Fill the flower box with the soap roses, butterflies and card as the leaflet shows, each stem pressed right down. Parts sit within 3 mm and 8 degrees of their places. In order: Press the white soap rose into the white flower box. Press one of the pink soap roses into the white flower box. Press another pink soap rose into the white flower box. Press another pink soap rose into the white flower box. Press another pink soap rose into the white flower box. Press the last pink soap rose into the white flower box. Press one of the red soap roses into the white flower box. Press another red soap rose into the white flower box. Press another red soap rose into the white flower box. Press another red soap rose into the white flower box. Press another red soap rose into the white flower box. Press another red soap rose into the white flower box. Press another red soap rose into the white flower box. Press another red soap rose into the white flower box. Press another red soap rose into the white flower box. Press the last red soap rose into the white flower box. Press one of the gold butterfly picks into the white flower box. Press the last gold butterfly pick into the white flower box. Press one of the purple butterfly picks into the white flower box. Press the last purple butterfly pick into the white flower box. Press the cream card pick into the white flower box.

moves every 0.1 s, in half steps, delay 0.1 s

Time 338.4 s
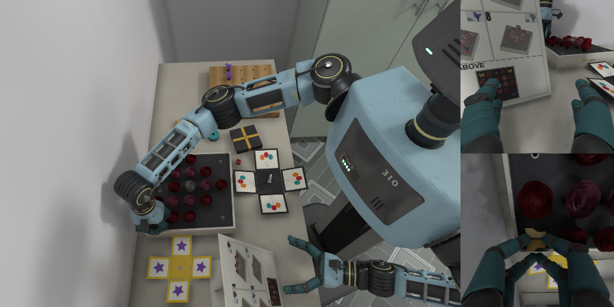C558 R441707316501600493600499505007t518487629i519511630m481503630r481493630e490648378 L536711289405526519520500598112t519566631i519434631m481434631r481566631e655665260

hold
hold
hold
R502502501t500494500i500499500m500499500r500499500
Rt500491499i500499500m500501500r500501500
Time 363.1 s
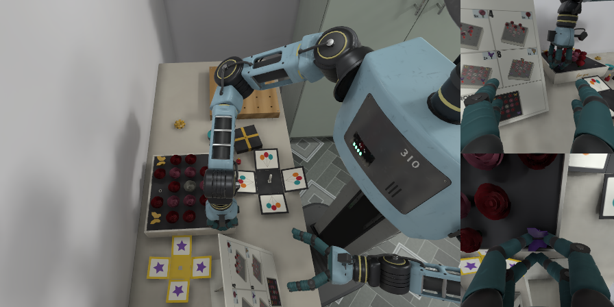C558 R489706319500600493600500506008t518489630i519513630m481504630r481494630e499643398 L536693289405526519520500598112t519566631i519434631m481434631r481566631e655647260

R503510502
R503512502
hold
R502512504
R499500502500500500500
R500500503
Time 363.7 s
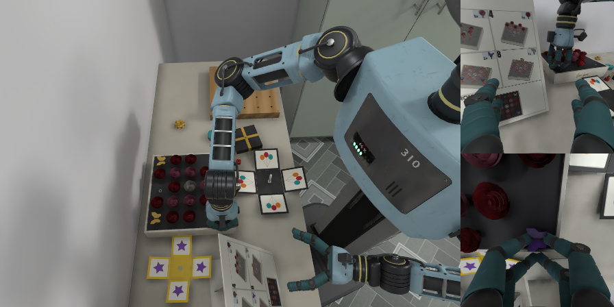C558 R489707319500600493600500506008t518488630i519513630m481504630r481494630e499643398 L536693289405526519520500598112t519566631i519434631m481434631r481566631e655648260

hold
hold
hold
hold
R502500501
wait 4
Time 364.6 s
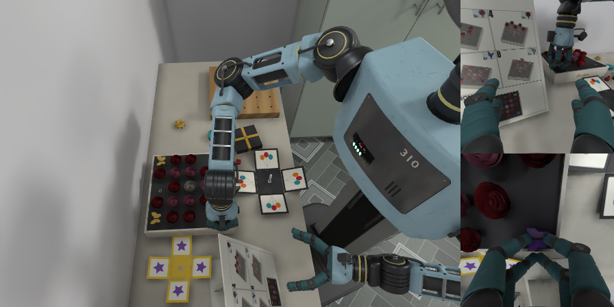C558 R489706319500600494600500506010t518488630i519514630m481505630r481493630e499643398 L536693289405526519520500598112t519566631i519434631m481434631r481566631e655647260

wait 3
Rt500517492i499476488r500524485
Rt500508497i500488495m500488494r500512494
Rt500499500i500501500m500501500r500499500
R500502503t500498500i500502500m500502500r500498500
Rt500496500i500504500m500504500r500496500
Rt500488500i500512500m500517500r500485500
Rt500487500i500513500r500485500
Rt500493500i500507500m500513500
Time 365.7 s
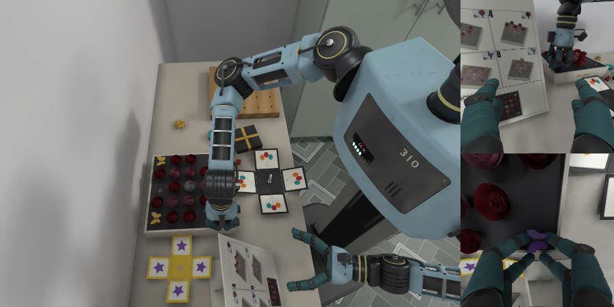C558 R489707319500600493600500506030t518477630i519523630m481518631r481482631e499643398 L536693289405526519520500598112t519566631i519434631m481434631r481566631e655647260

R501498498t500499500i500501500m500507500r500494500
Rt500501501
hold
Rr500499500
hold
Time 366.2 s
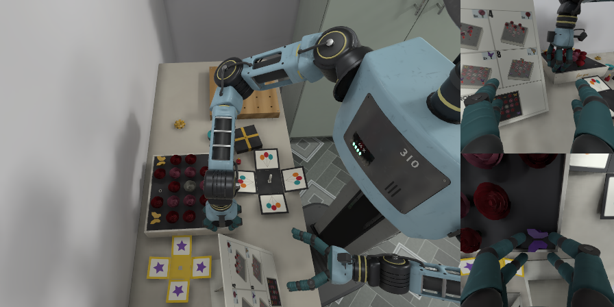C558 R489707319500600493600500506033t518475631i519525630m481524631r481476631e499643398 L536693289405526519520500598112t519566631i519434631m481434631r481566631e655647260

hold
R502486501i500500501
R503472500
R502452501
R502438504
R501432526
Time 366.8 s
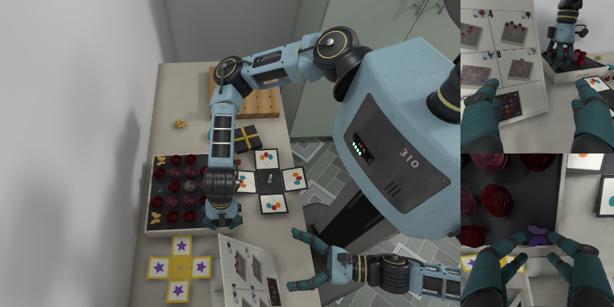C558 R489703319500600493600500506033t518475631i519525631m481524631r481476631e498642398 L536693289405526519520500598112t519566631i519434631m481434631r481566631e655647260

R500434550
R493454585
R487474609
R485490622501502498500
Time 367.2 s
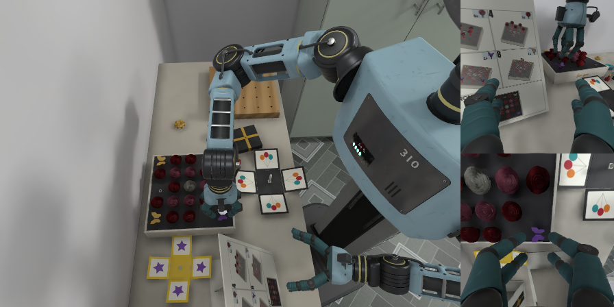C558 R489692326500600493600501506033t518475631i519525631m481525631r481476631e498636406 L536693289405526519520500598112t519566631i519434631m481434631r481566631e655648260

R487498626
R486500627
R487500629
R488500624
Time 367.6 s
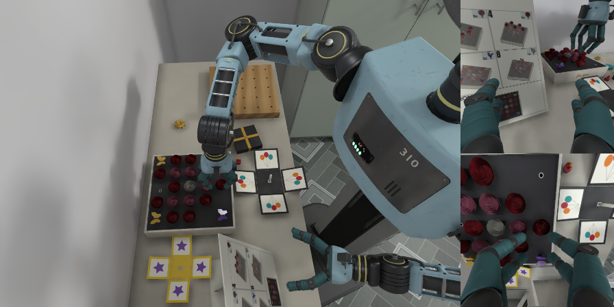C558 R486691348500600493600500505033t518475631i519525631m481525631r481476631e507627424 L536693289405526519520500598112t519566631i519434631m481434631r481566631e655648260

R486500620
R489500620
R492498620
R493500618
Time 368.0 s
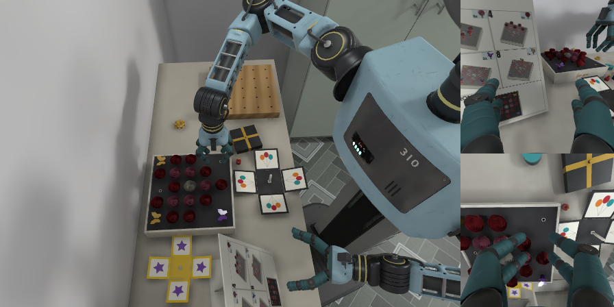C558 R483691369500600493600500505033t518475631i519525631m481525631r481476631e519614437 L536693290405526519520500598112t519566631i519434631m481434631r481566631e655648260

R493500618500500500500
R493500618
R495498619e553450516
R495498622
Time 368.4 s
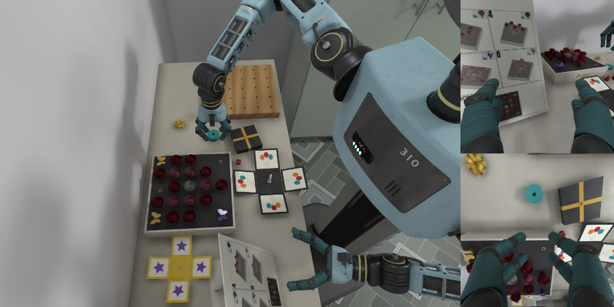C558 R482691390500600492600500505033t518475631i519525631m481525631r481476631e530602442 L536693290405526519520500598112t519566631i519434631m481434631r481566631e655648260

R495496625
R497498626
R501500627
R507504626
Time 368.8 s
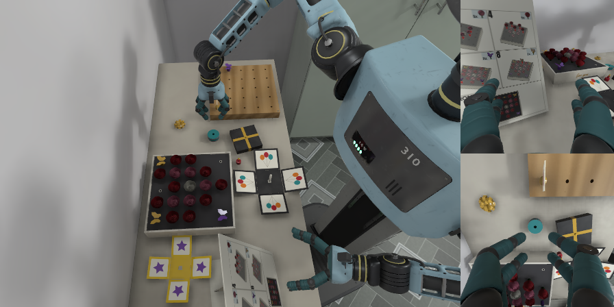C558 R480691415500600492600500505033t518475631i519525631m481525631r481476631e539594444 L536693290405526519520500598112t519566631i519434631m481434631r481566631e655647260

R513504625
R517502623
R519500623
R523496621e520502503
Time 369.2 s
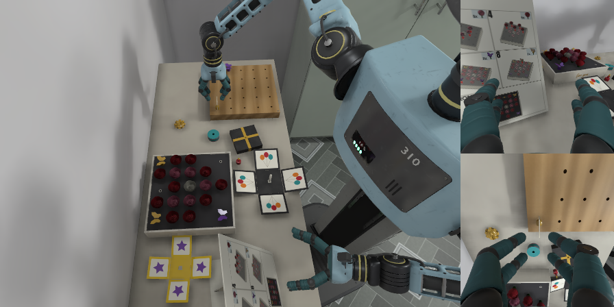C558 R482692437500600492600500505033t518475631i519525631m481525631r481476631e543591445 L536693290405526519520500598112t519566631i519434631m481434631r481566631e655647260

R526494621
R532494620
R536496621
R536502621
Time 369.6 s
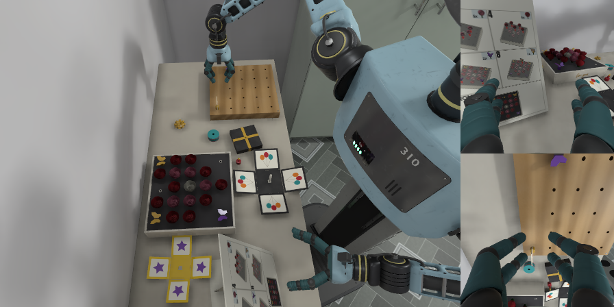C558 R486691456500600492600500505033t518475631i519525631m481525631r481476631e546592445 L536693290405526519520500598112t519566631i519434631m481434631r481566631e655647260

R536510618
R530524606
R525540589
R518554556
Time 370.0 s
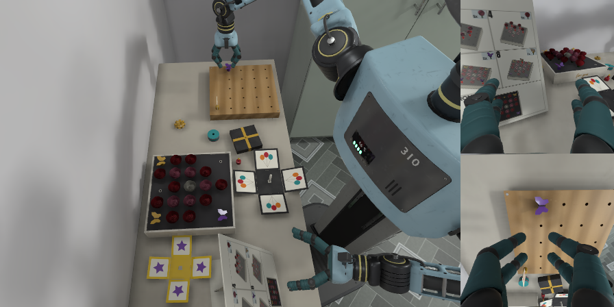C558 R493694479500600492600500505033t518475631i519525631m481525631r481476631e543598446 L536693290405526519520500598112t519566631i519434631m481434631r481566631e655647260

R509558527503500500500
R504550505
R500536500
R500520497
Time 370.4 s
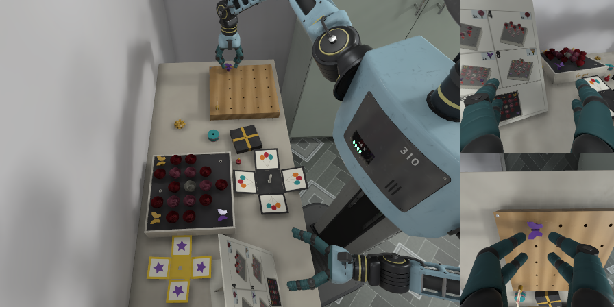C558 R494703484500600492600500505033t518475631i519525631m481525631r481476631e539603445 L536693290405526519520500598112t519566631i519434631m481434631r481566631e655647260

hold
hold
hold
hold
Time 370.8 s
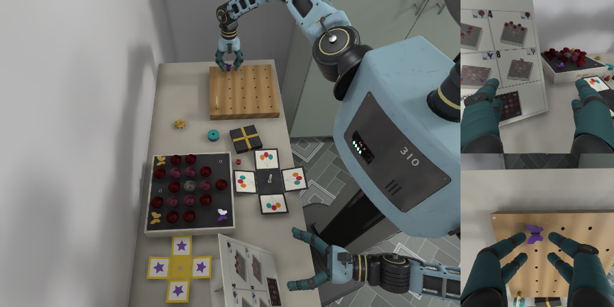C558 R494705484500600493600500505033t518475631i519525631m481525631r481476631e537605445 L536693290405526519520500598112t519566631i519434631m481434631r481566631e655647260

hold
hold
R501500496
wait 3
R500498497
R498502496
R498506496
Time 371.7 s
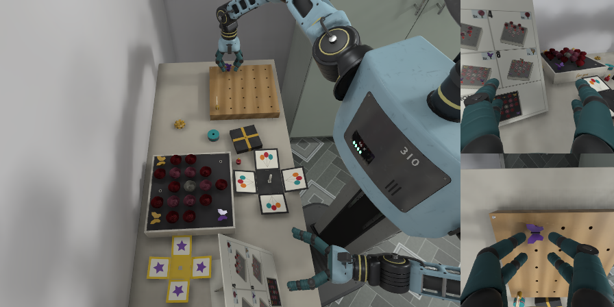C558 R494705484500600493600500505033t518475631i519525631m481525631r481476631e537605445 L536693290405526519520500598112t519566631i519434631m481434631r481566631e655647260

R498510496
R498510496
R500510497
R501510498
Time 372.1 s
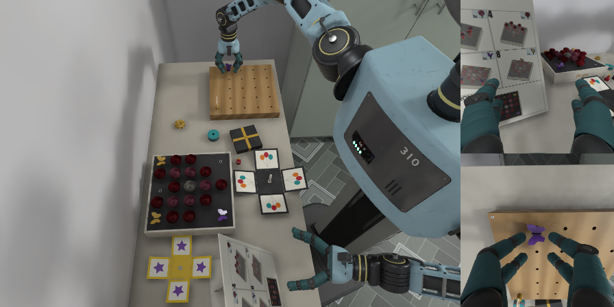C558 R494708484501600493600500505033t518475631i519525631m481525631r481476631e536606445 L536693290405526519520500598112t519566631i519434631m481434631r481566631e655647260

R500510497
R500510497
R500510497
R500508497
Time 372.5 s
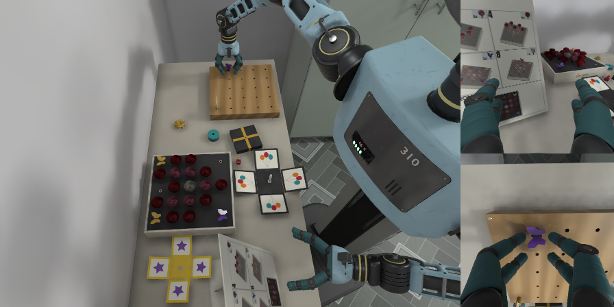C558 R494710483500600493600500505033t518475631i519525631m481525631r481476631e534607444 L536693290405526519520500598112t519566631i519434631m481434631r481566631e655647260

R500506497
hold
hold
hold
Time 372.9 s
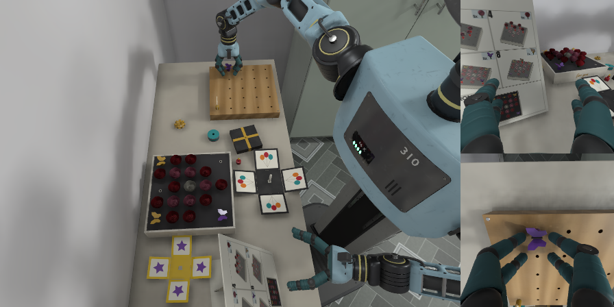C558 R494711483500600493600500505033t518475631i519525631m481525631r481476631e534608444 L536693290405526519520500598112t519566631i519434631m481434631r481566631e655647260

R500498500t500505500i500494500m500495500r500504500
hold
R500498500t500505500i500494500
Rt500505500i500494500m500495500r500504501
Rt500505500i500494500m500495500r500504501
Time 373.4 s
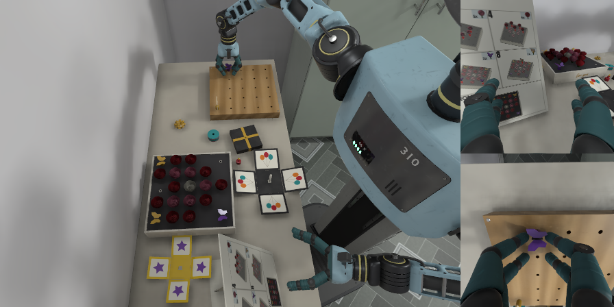C558 R493711484500600493600500505021t518481631i519519631m481520631r481479631e533608444 L536693290405526519520500598112t519566631i519434631m481434631r481566631e655647260

R501498498t500505500i500494500r500504500
Rt500505500i500494500m500495500r500506500
Rt500503500i500497500m500495500r500506500
Rt500500499i500499499r500505500
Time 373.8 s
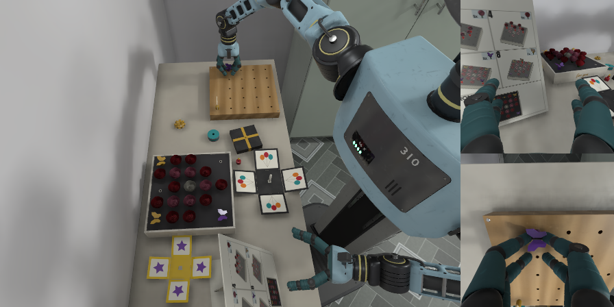C558 R493711484500600493600500505012t518486632i519514632m481515631r481485631e533608444 L536693290405526519520500598112t519566631i519434631m481434631r481566631e655647260

Rt500500499m500495500r500505500
Rm500495500r500506500
hold
Rm500495500r500506500
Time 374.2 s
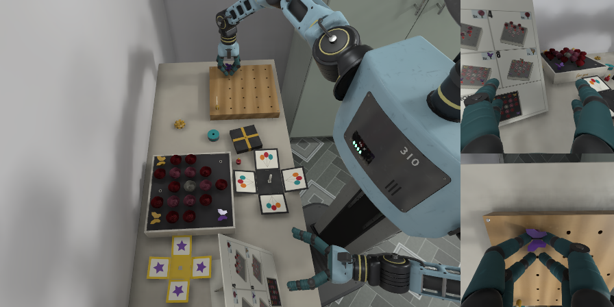C558 R494711484500600493600500505013t518485631i519514631m481509631r481491631e533608444 L536693290405526519520500598112t519566631i519434631m481434631r481566631e655647260

Ri500498499m500499500r500502499
Rt500505498i500492497m500494497r500507496
Rt500509496i500486494m500488493r500512493
Rt500511496i500483493m500485492r500515492
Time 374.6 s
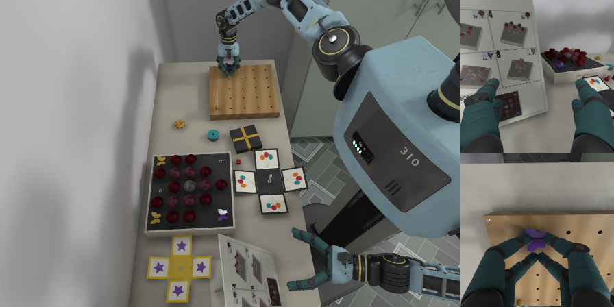C558 R494711484500600493600500505010t518486630i519513631m481506630r481495630e533608444 L536693290405526519520500598112t519566631i519434631m481434631r481566631e655647260

Rm500486493
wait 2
R500494500
R500490500
R500484500
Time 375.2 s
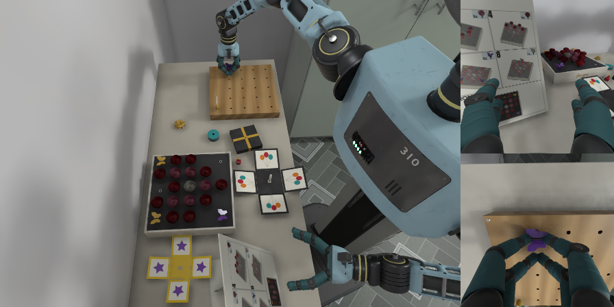C558 R493711484500600493600500505009t518487630i519512631m481506630r481495630e533608444 L536693290405526519520500598112t519566631i519434631m481434631r481566631e655647260

R500480497
R500474497
R500470497e522488507
R501468496
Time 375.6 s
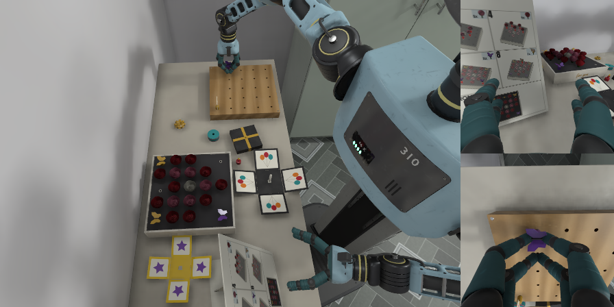C558 R493708484501600493600500505009t518487630i519512631m481506630r481495630e535606444 L536693290405526519520500598112t519566631i519434631m481434631r481566631e655647260

R501466498
R501466498
R500464497
R500466497
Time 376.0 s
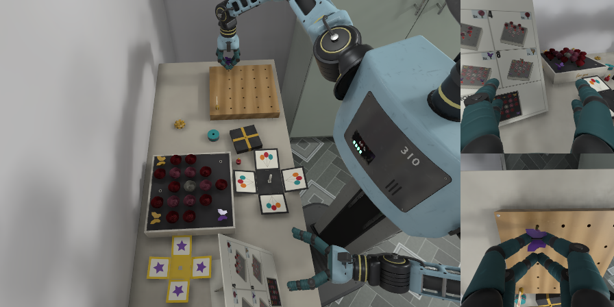C558 R493702484500600493600500505009t518487630i519512631m481506630r481495630e539603445 L536693290405526519520500598112t519566631i519434631m481434631r481566631e655647260

R500470497
R501480498
hold
hold
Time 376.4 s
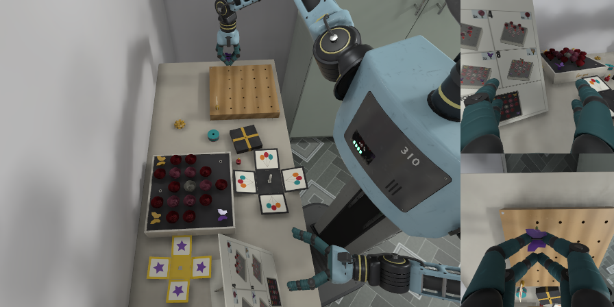C558 R493697484500600493600500505009t518487630i519512631m481506630r481495630e542601446 L536693290405526519520500598112t519566631i519434631m481434631r481566631e655647260

hold
R500486497
R500474493
R499458484
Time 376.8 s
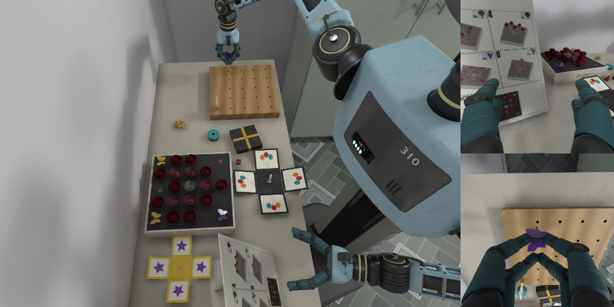C558 R493696484500600493600500505009t518487630i519512631m481506630r481495630e542601446 L536693290405526519520500598112t519566631i519434631m481434631r481566631e655647260

R496450472
R489450452
R482460428
R476476403
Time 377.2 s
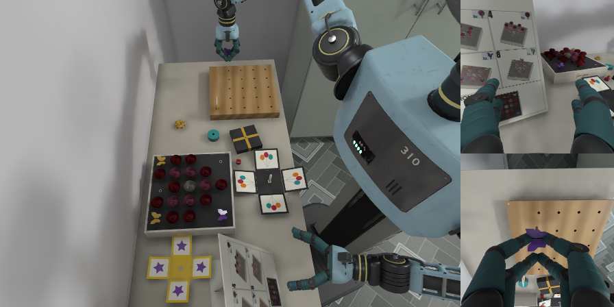C558 R492687476500600493600500505009t518487630i519512631m481506630r481495630e548594446 L536693290405526519520500598112t519566631i519434631m481434631r481566631e655647260

R472488385
R472498375
R474500372e498488496
R474500372
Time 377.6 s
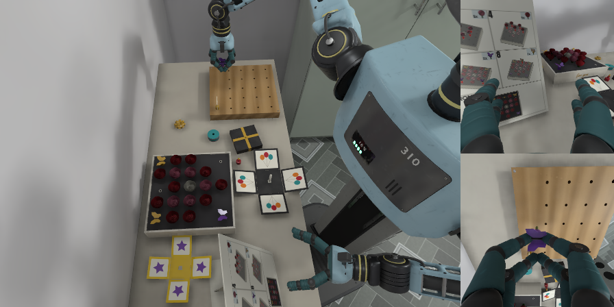C558 R487686456501600494600500505009t518487630i519512631m481506630r481495630e548589445 L536693290405526519520500598112t519566631i519434631m481434631r481566631e655647260

R471498373
R475498375
R477498375
R486498373
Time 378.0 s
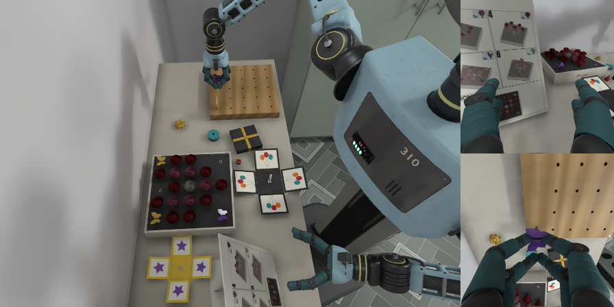C558 R483686437501600494600500505009t518487630i519512631m481506630r481495630e546588444 L536693290405526519520500598112t519566631i519434631m481434631r481566631e655647260

R493500371
R498500370e472522501
R501498370
R507496372
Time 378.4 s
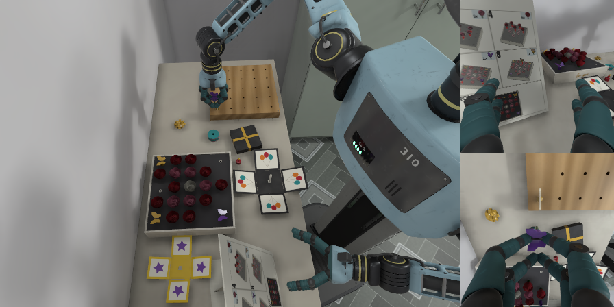C558 R482686415501600493600500505009t518487630i519512631m481506630r481495630e542590444 L536693290405526519520500598112t519566631i519434631m481434631r481566631e655647260

R513494374
R521494377
R523496381
R523500381
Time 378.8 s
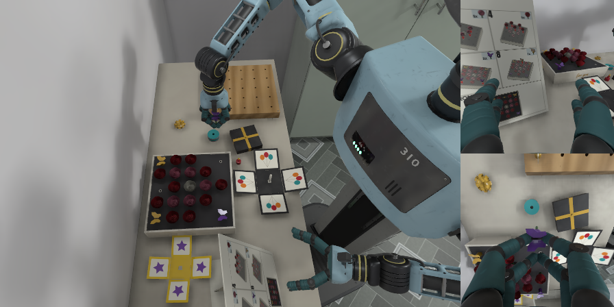C558 R484685391500600493600500505009t518487630i519512631m481506630r481495630e533598443 L536693290405526519520500598112t519566631i519434631m481434631r481566631e655647260

R520506385
R516516394
R510528412
R505540438
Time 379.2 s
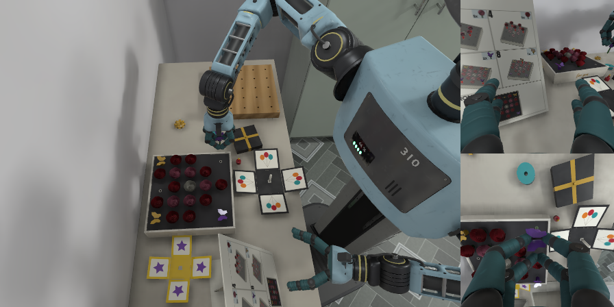C558 R487688372501600493600500505009t518487630i519512631m481506630r481495630e523610439 L536693289405526519520500598112t519566631i519434631m481434631r481566631e655647260

R502546464
R502542484
R504532495
R504518498
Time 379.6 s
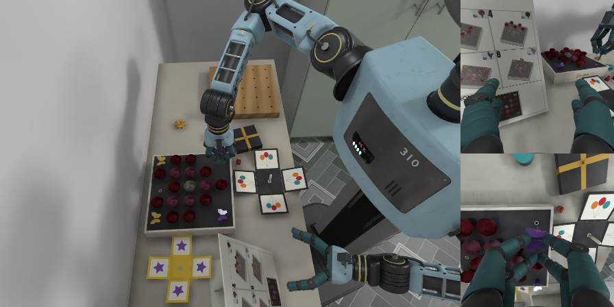C558 R487694368501600493600500505009t518487630i519512631m481506630r481495630e519615437 L536693289405526519520500598112t519566631i519434631m481434631r481566631e655647260

R503508500
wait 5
R500498500
hold
hold
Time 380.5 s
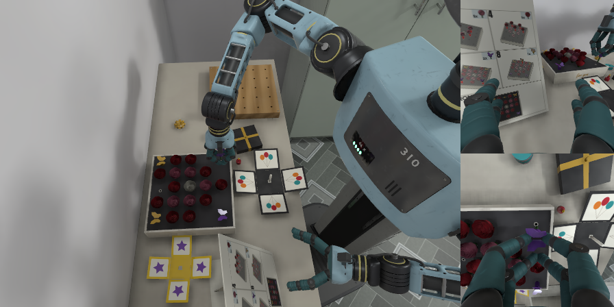C558 R487696368501600493600500505009t518487630i519512631m481506630r481495630e519616436 L536693289405526519520500598112t519566631i519434631m481434631r481566631e655647260

R502502501
R500506500
R500510500
R500512500
R500510500
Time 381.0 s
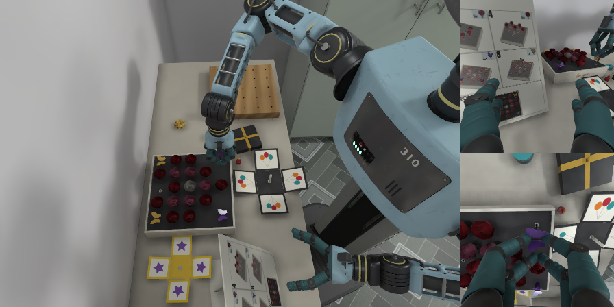C558 R487697368501600493600500505009t518487630i519512631m481506630r481495630e519617436 L536693289405526519520500598112t519566631i519434631m481434631r481566631e655647260

hold
hold
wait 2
R502502497
R502504497
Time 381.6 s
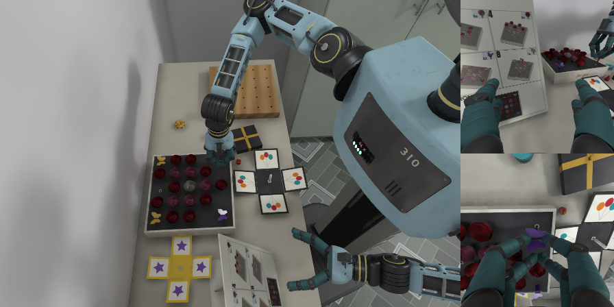C558 R487698368501600493600500505009t518487630i519512631m481506630r481495630e519617436 L536693289405526519520500598112t519566631i519434631m481434631r481566631e655647260

R502506497
R502508497
R501508498
R500508500
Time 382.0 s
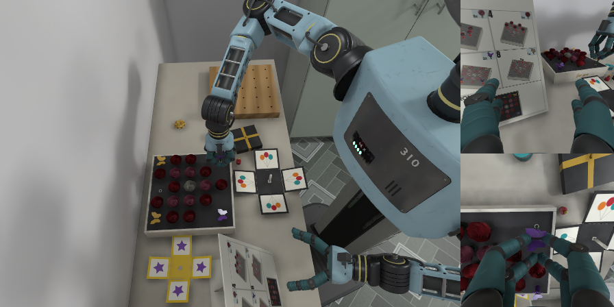C558 R487700367501600493600500505009t518487630i519512631m481506630r481495630e518618436 L536693289405526519520500598112t519566631i519434631m481434631r481566631e655647260

R500508500
R501508498
R502508497
R502508497
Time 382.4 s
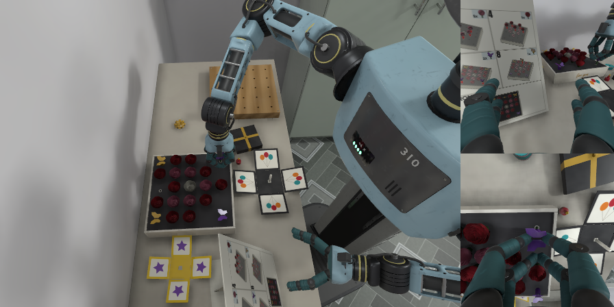C558 R487701368501600493600500505009t518487630i519512631m481506630r481495630e518619436 L536693289405526519520500598112t519566631i519434631m481434631r481566631e655647260

R501506498
R501506498
R503506500
R503506500
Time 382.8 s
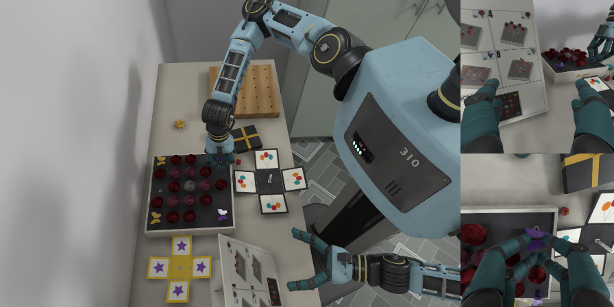C558 R487702367501600493600500505009t518487630i519512631m481506630r481495630e518620435 L536693289405526519520500598112t519566631i519434631m481434631r481566631e655647260

R503504500
hold
hold
hold
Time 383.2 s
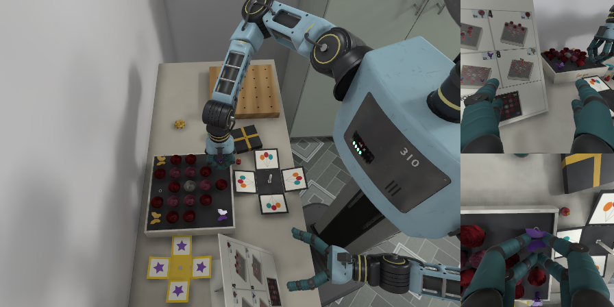C558 R487703367500600493600500505009t518487630i519512631m481506630r481495630e518620435 L536693289405526519520500598112t519566631i519434631m481434631r481566631e655647260

R502502501t500514494i500478489m500480488r500521488
R502504501t500517492i500474486m500476485r500524485
R500506500i500473485r500525484
Rm500475485
R501502498
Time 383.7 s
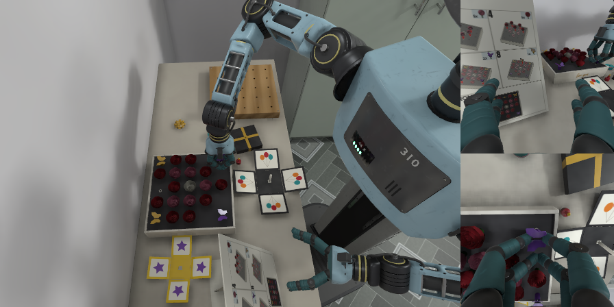C558 R487704368501600493600500505008t518487630i519512631m481506630r481496630e518620435 L536693289405526519520500598112t519566631i519434631m481434631r481566631e655647260

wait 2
R501500498
R501504498
R503506500
R502508501
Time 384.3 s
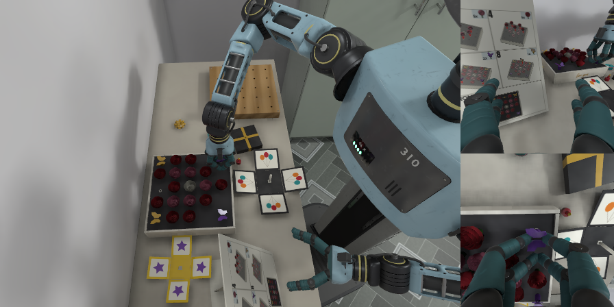C558 R487705367501600493600500505008t518487630i519512630m481506630r481496630e518621435 L536693289405526519520500598112t519566631i519434631m481434631r481566631e655647260

R502508501
R500508500
R500508500
R500506500
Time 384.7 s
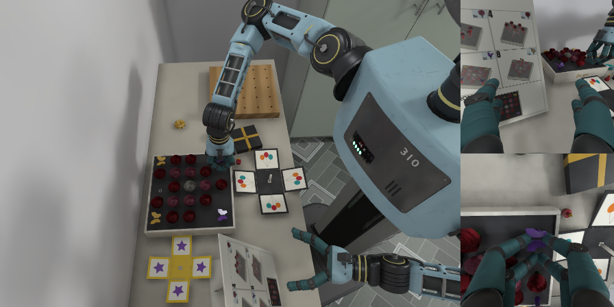C558 R487706368501600493600500505008t518487630i519512630m481506630r481496630e517621435 L536693289405526519520500598112t519566631i519434631m481434631r481566631e655647260

R500510500
R500512500
R500514500
R500516500
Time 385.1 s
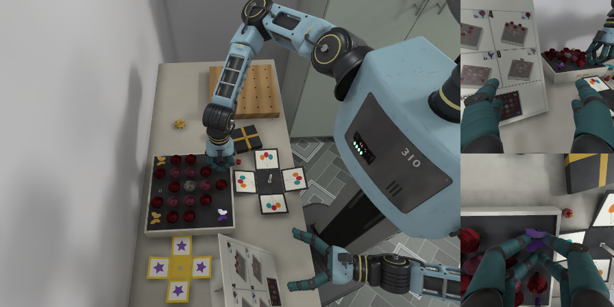C558 R487707367500600493600500505008t518487630i519511630m481506630r481496630e517622434 L536693289405526519520500598112t519566631i519434631m481434631r481566631e655647260

R500500500
hold
hold
hold
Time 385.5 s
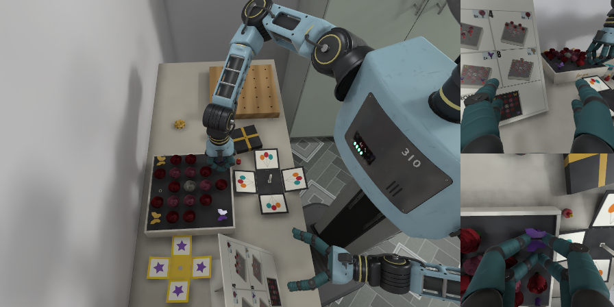C558 R487706367500600493600500505008t518487630i519511630m481506630r481496630e517622434 L536693289405526519520500598112t519566631i519434631m481434631r481566631e655647260

hold
hold
Rt500501498i500492495
Rt500490499i500504499
Rt500491499i500504499
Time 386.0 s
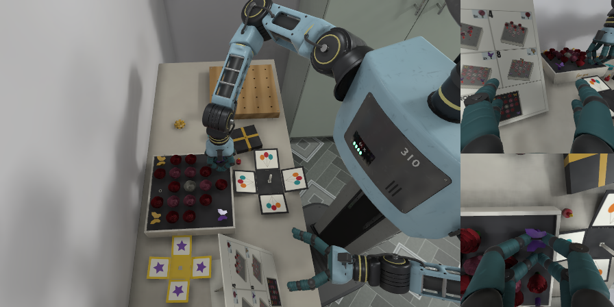C558 R487706368501600493600500505010t518486629i519512630m481506630r481496630e517622435 L536693289405526519520500598112t519566631i519434631m481434631r481566631e655647260

Rt500490499i500504499
Rt500495501i500504499
R503500500t500500501i500507500
Rt500501502i500509502
